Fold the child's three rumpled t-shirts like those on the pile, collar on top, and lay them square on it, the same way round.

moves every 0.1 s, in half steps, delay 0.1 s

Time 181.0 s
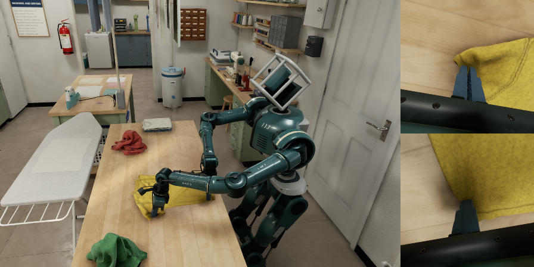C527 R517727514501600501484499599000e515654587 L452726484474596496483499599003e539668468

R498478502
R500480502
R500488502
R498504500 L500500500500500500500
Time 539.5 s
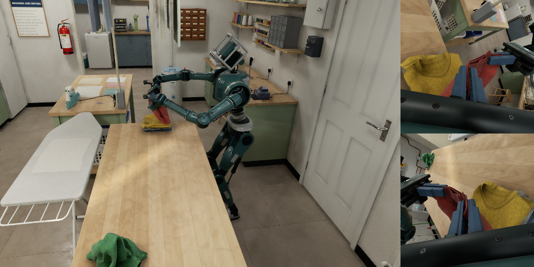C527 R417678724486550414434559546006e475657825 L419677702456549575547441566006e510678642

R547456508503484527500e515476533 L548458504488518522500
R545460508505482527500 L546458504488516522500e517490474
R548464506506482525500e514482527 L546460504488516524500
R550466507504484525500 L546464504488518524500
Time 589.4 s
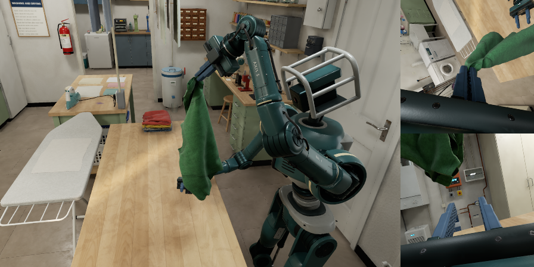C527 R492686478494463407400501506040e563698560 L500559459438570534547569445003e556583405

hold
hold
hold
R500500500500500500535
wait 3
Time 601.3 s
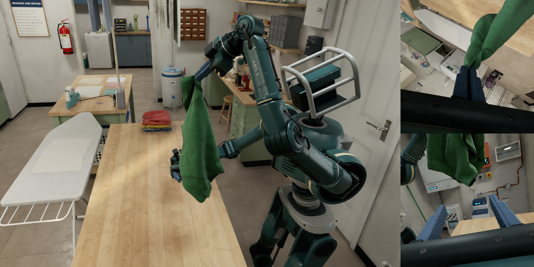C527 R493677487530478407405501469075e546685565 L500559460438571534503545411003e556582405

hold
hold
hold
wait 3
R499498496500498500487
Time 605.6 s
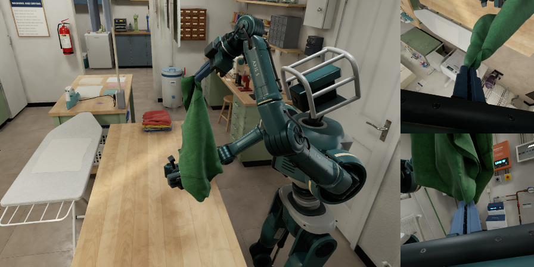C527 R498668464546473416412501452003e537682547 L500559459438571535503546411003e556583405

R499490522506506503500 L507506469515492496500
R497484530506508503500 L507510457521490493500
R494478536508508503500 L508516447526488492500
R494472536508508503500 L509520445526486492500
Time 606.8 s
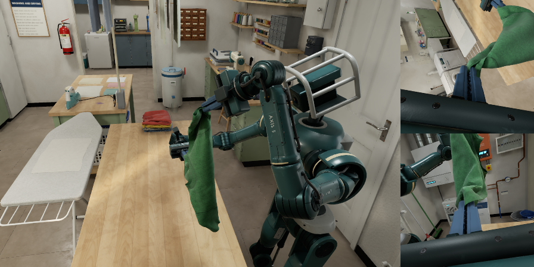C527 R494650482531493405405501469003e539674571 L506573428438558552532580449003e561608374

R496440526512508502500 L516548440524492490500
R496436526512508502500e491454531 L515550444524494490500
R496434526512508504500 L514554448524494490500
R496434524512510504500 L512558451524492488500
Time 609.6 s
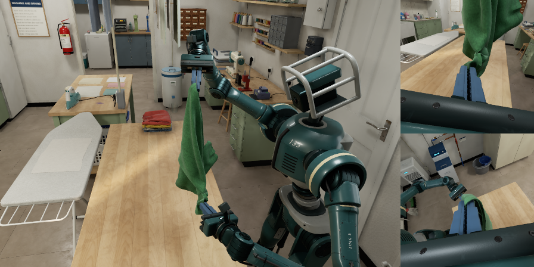C527 R499573467496565424400500505003e526594548 L506663433454511588588516544003e601675364

R501496492502502500500 L496508515505500495500
L497502508
L500502502500500498500
hold
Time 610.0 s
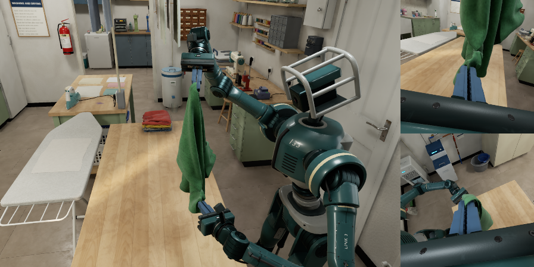C527 R499572465495567426400500507003e527592546 L505665437455509589589509544003e599677366

L500500500500500500500
hold
L500500500500500500537
hold
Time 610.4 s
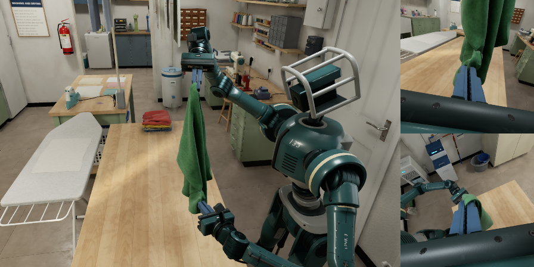C527 R499572465495567426400500507003e527592546 L505665437455509589589509544003e599677366

hold
hold
hold
hold
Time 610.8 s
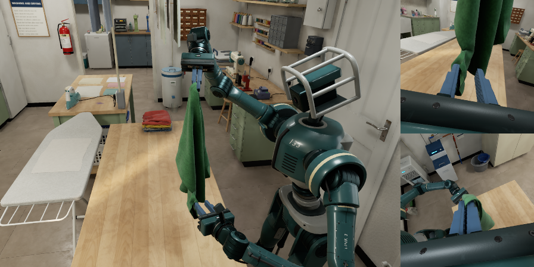C527 R499572465495567426400500507003e527592546 L505665437455510589589509544033e599677366

hold
hold
hold
hold
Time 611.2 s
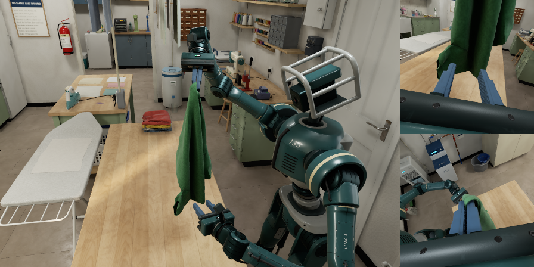C527 R499572465495567426400500507003e527592546 L505665437455510589589509544040e599677366

hold
L503496496502500500500
L506492489
L509486479502500498500
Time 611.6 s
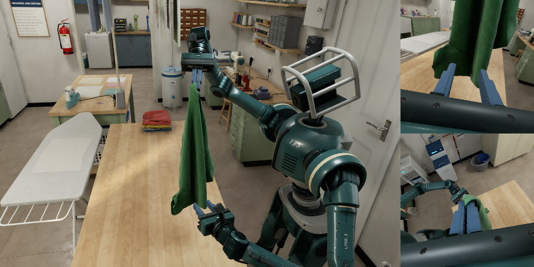C527 R499572465495567426400500507003e527592546 L505665436455509589589509544040e600677366

L511480467505500497500
L515470458505502497500e519478481
L518464450507502497500
L521464447507502497500
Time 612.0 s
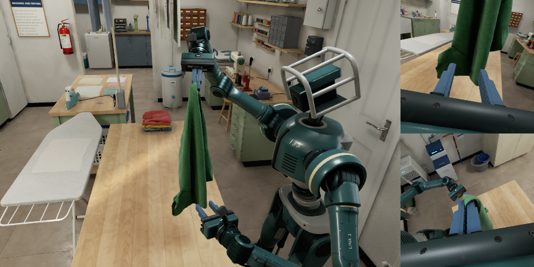C527 R499572465495567426400500507003e527592546 L507661430456507589590506544040e603675363

L519466446507500495500
L513468454505500497500
L510474463505500497500
L508482477
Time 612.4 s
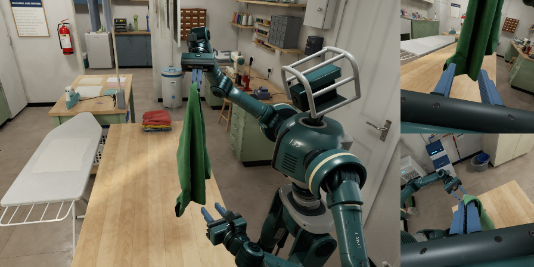C527 R499572465495567426400500507003e527592546 L511653419456505590590502544040e608670360

L504488486
L503494494502502500500
hold
L500500500500500500500
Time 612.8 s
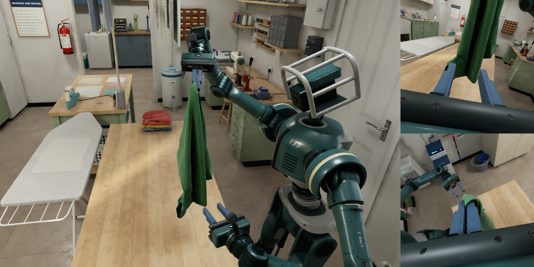C527 R499572465495567426400500507003e527592546 L513651415457504590590500543040e609669359

hold
hold
hold
hold
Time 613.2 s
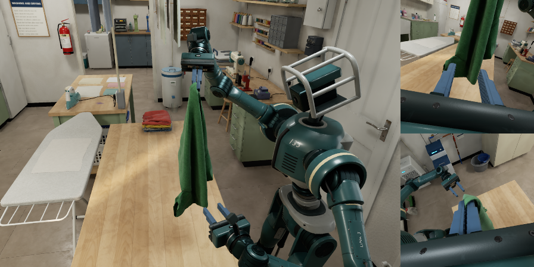C527 R499572465495567426400500507003e527592546 L513651415457504590590500543040e609669359

hold
hold
hold
hold
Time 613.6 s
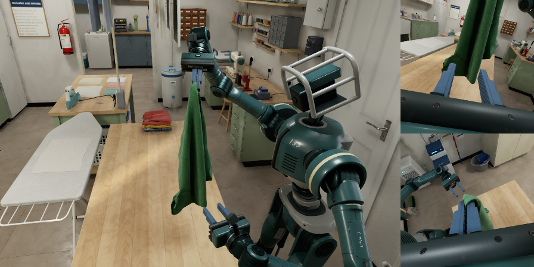C527 R499572465495567426400500507003e527592546 L513651415457504590590500543040e609669359

hold
hold
hold
hold
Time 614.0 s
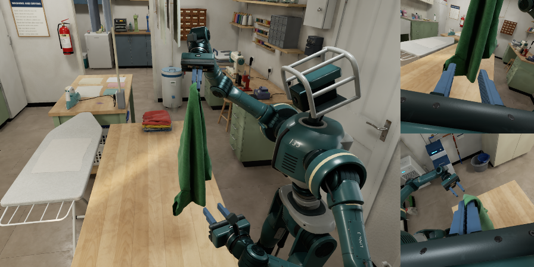C527 R499572465495567426400500507003e527592546 L513651415457504590590500543040e609669359

hold
hold
hold
hold
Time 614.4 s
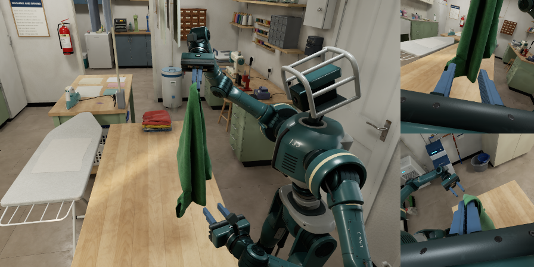C527 R499572465495567426400500507003e527592546 L513651415457504590590500543040e609669359

hold
hold
hold
hold
hold
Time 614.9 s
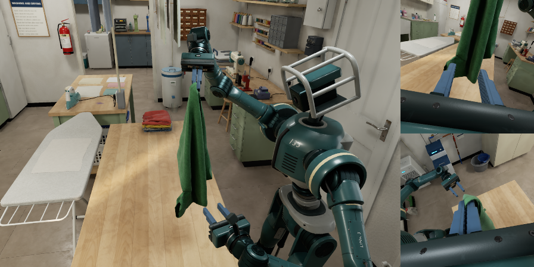C527 R499572465495567426400500507003e527592546 L513651415457504590590500543040e609669359

hold
hold
hold
hold
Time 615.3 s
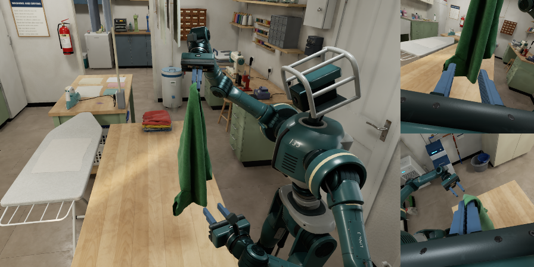C527 R499572465495567426400500507003e527592546 L513651415457504590590500543040e609669359

hold
hold
hold
hold
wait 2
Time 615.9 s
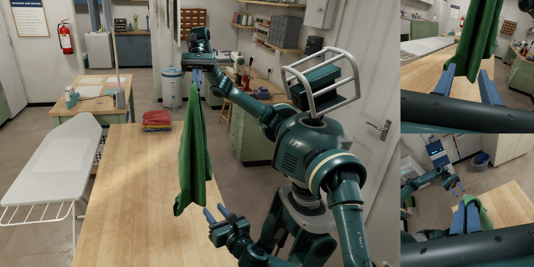C527 R499572465495567426400500507003e527592546 L513651415457504590590500543040e609669359

hold
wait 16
R500500500500502498500
R500500500501508494500
R502500498499510492500
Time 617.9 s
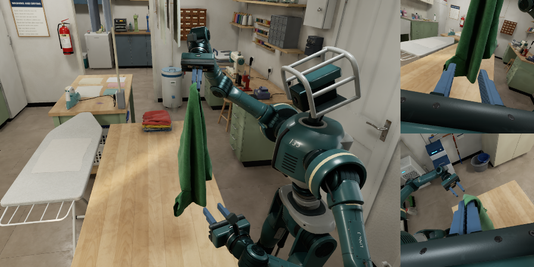C527 R499572465495567426400501507003e527592546 L513651415457504590590500543040e609669359

R500502498500514490500
R498502498500516486500
R500502498501518484500
R502502498501518484500
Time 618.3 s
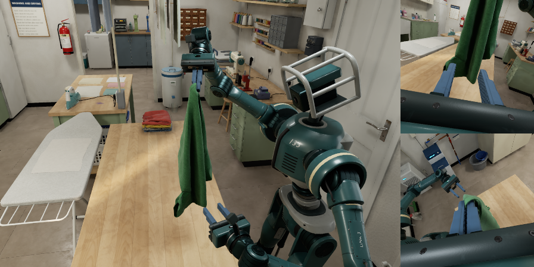C527 R499572465494568427402509517003e527592546 L513651415457504590590500543040e609669359

R502502498498520486500
R500502500498518486500
R500504500500518486500
R500504500500518486500
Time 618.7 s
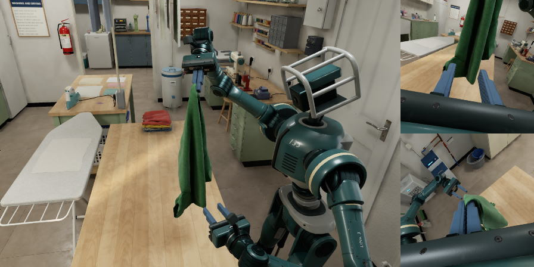C527 R499573464491568428407520530003e527592547 L513651415457504590590500543040e609669359

R500502500500518486500
R498502500500518486500
R498502500501518484500
R500504500499518484500
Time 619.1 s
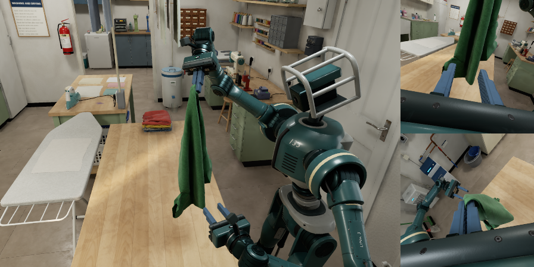C527 R499573464489570429415530544003e528591547 L513651415457504590590500543040e609669359

R502502500498518486500e507494507
R500502502500518486500 Le501496496
R500500502500518486500 L500500500
R500502498500518486500
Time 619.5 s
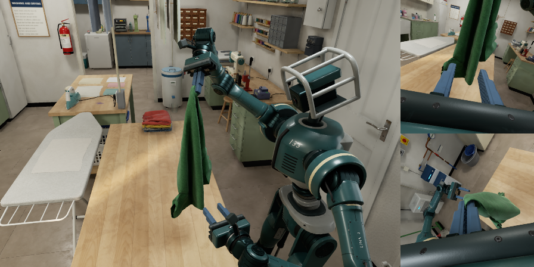C527 R499574464487571431424538553003e529590548 L513651415457504590590500543040e609669359

R500504498500518486500
R502504498500518486500
R502504500498518486500
R500504500499518484500
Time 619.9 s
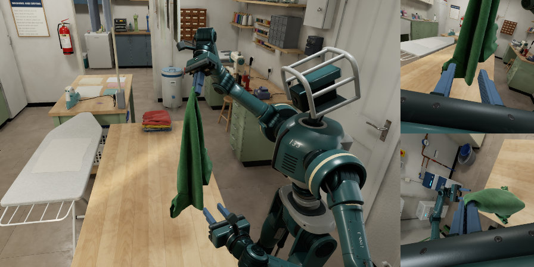C527 R500574464486573433436545562003e529589547 L512651415457504590590500543040e609669359

R498504502501518484500
R500504500500518486500
R502504500500518486500
R502504500498520486500
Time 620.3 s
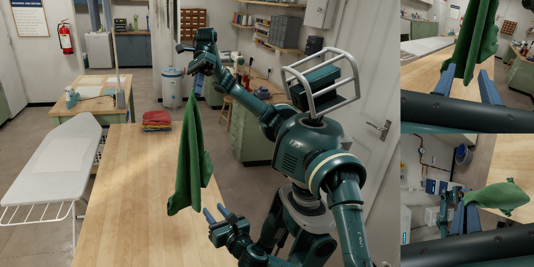C527 R500575464485574435451552570003e529588547 L512651415457504590590500543040e609669359

R500504498498520486500
R500502500496518487500
R500502500496518487500
R498504500496518487500
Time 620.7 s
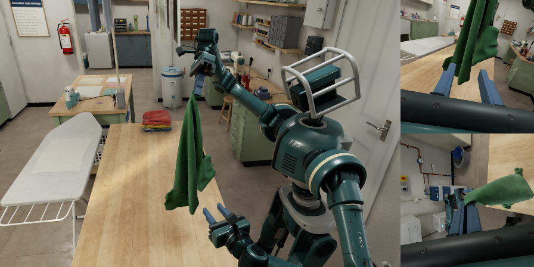C527 R500576464484575436467557575003e530588548 L513651415457504590590500543040e609669359

R498504500496518487500
R500502500496520487500
R500502500496520487500
R500502500496518487500e505494507
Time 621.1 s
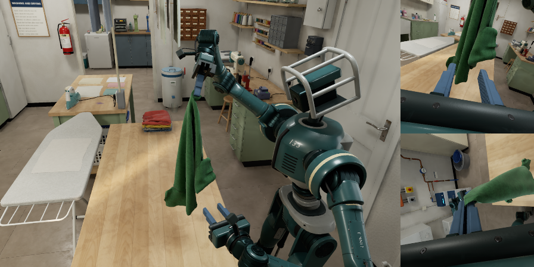C527 R500577463482575436483562577003e530588549 L512651415457504590590500543040e609669359

R500504502496518487500
R500502502496520487500
R500502500496520487500
R500504500496518485500
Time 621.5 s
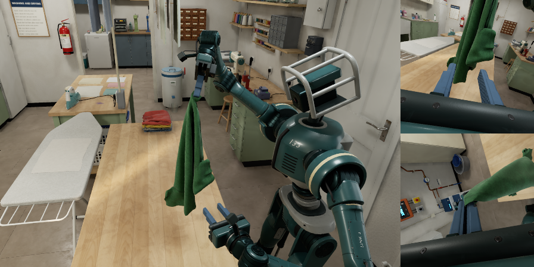C527 R500577464480575436500565576003e531587550 L513651415457504590590500543040e609669359

R500504500496518485500
R502504500496520487500
R502504500496520487500
R500502500496520487500
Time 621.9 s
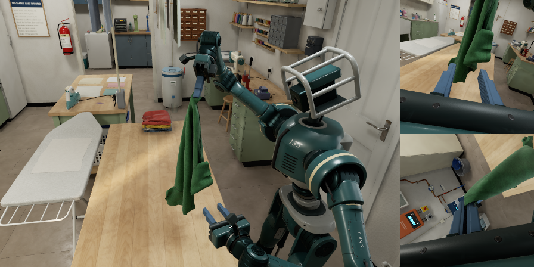C527 R500578463479575437517566573003e531587551 L512651415457504590590500543040e609669359

R498502500496518487500
R500502500496518487500
R502504500496518487500
R502504500496520487500
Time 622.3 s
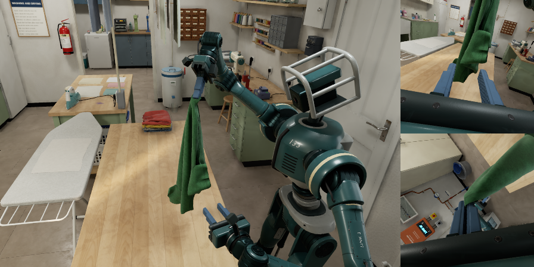C527 R500578463478575438533565568003e531587551 L513651415457504590590500543040e609669359

R500504500496520487500
R498502500496520487500
R500502500496518487500
R502504500496518487500e506492501
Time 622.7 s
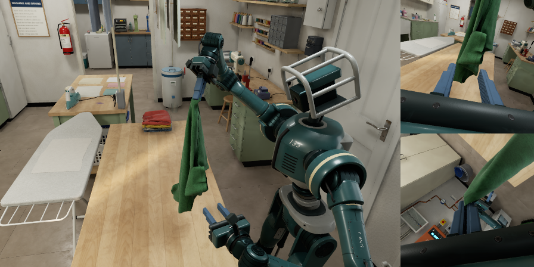C527 R500579463476576440549563560003e532586551 L513651415457504590590500543040e609669359

R500504500498516490500
R500502502497512491500
R500502500499508494500
R500502502499506496500
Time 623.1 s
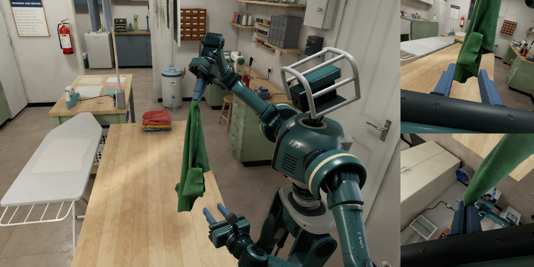C527 R500580463475577441560560553003e532585551 L513651415457504590590500543040e609669359

hold
hold
hold
hold
hold
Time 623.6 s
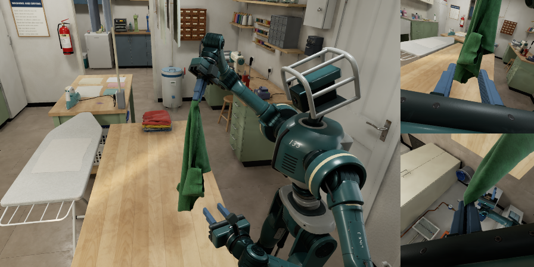C527 R500580463475577441563559551003e532585552 L513651415457504590590500543040e609669359

hold
hold
hold
hold
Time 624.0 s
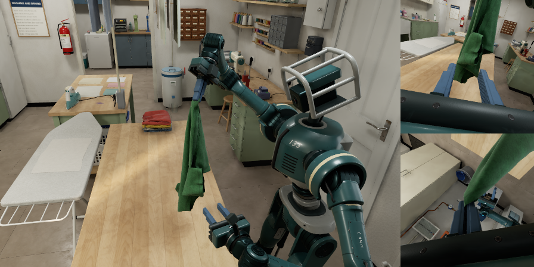C527 R500580463475577441563559551003e532585552 L513651415457504590590500543040e609669359

hold
hold
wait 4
R500500500500498500500 L500498500
R498498500502496502500 L500496500
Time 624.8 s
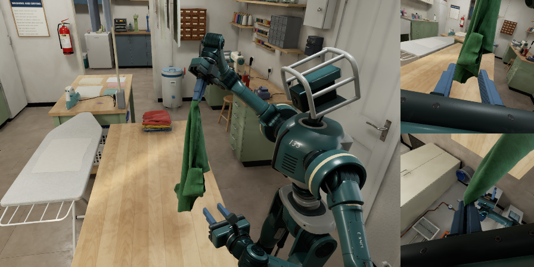C527 R500580463475577441563559551003e532585552 L513651415457504590590500543040e609669359

R496498499501494504500 L500494502500498500500
R494500499503492507500 L499492504
R494502501502488510500 L501490508500496500500
R492500501504484513500 L498488510500496500500
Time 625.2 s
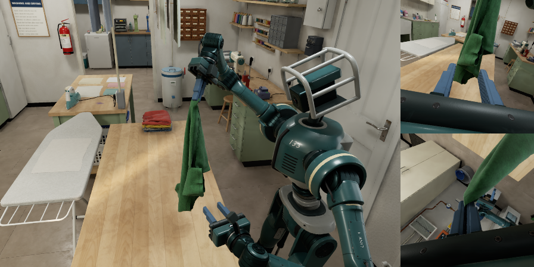C527 R499580463476577441558560554003e532585551 L512650416456504590590500544040e609668358

R492500501504482513500 L498488510500496500500
R492498501504480513500 L498486510500494500500
R490500500504482513500 L498488510500494500500
R490500500504482513500 L496488512500496500500
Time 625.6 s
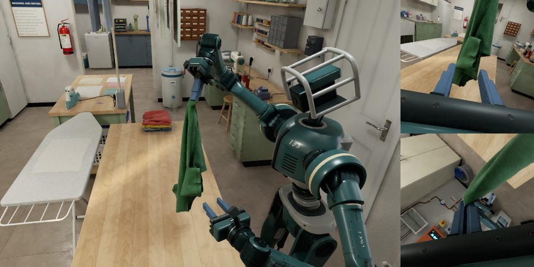C527 R497580463476576440545564563003e531587551 L512647418453504588588500547040e609667358

R492500501504482515500 L496490512500496500500
R492500501506482515500 L498490512500496500500
R494502501506482515500 L500488512500496500500
R494502499504482513500 L500488512500496500500
